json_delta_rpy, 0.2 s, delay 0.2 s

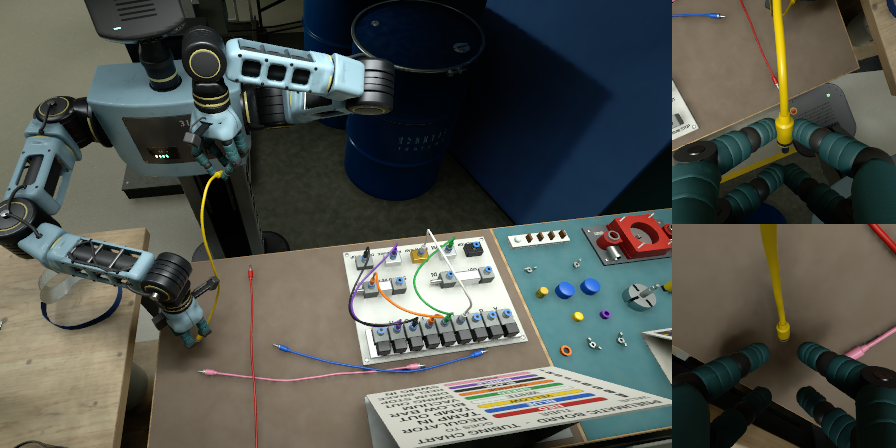R 505 -12 937, 7 -9 -99, 79 61 0, 19, tips 18 -17 131, 19 17 131, -19 17 131, -19 -17 131. L 290 117 1209, 14 -7 -99, -43 -90 0, 6, tips 19 12 130, 19 -11 131, -19 -6 130, -19 5 130. Base. Camera 853 233 1786, -56 11 -82, 16 99 3

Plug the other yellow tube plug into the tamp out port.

{"right": {"position": {"x": -0.4, "y": -0.4, "z": -9.1}, "rotation": {"roll": -0.9, "pitch": -1.4, "yaw": 0.6}}, "left": {"grip": 0.00}}
